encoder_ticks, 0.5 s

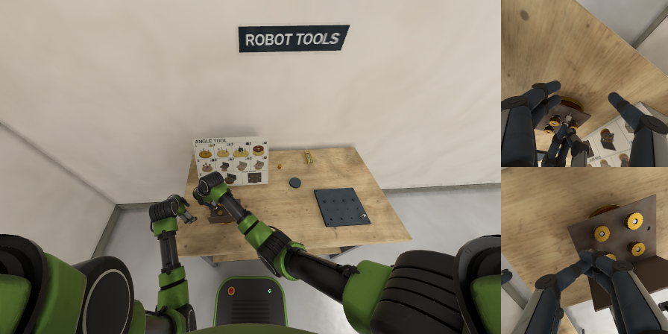R joints -44 25 75 21 -73 141, 478 203 101, -1 -10 -100, -15 -98 10, 0, tips 0 1 143, 12 1 145, -12 1 145. L joints 19 -13 119 4 -63 -164, 447 302 95, 13 -22 -97, 86 50 0, 69, tips 0 44 145, 12 -42 146, -12 -42 147. Torso joints 707. Base. Head 0 52. Camera 109 2 887, 62 0 -78, 0 -100 0
1547,2338,2900,2285,1222,3651,0,0,1,143,12,1,145,-12,1,145,2262,1898,3399,2094,1326,187,69,0,44,145,12,-42,146,-12,-42,147,707,0,0,2048,2049,2635

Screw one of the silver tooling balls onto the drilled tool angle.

1552,2331,2925,2285,1202,3654,0,0,0,143,12,1,146,-12,1,144,2262,1898,3399,2094,1326,187,69,0,43,146,12,-43,147,-12,-43,147,707,0,0,2048,2048,2635
